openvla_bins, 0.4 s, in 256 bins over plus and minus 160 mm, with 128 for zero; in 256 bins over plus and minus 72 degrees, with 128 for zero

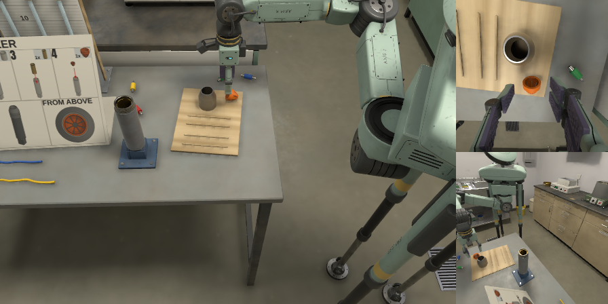R -1 -210 1119, -1 59 80, -5 -80 59, 57. Base. Camera 859, 1 -59 -81

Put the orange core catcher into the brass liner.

128 143 148 128 128 128 122 128 128 128
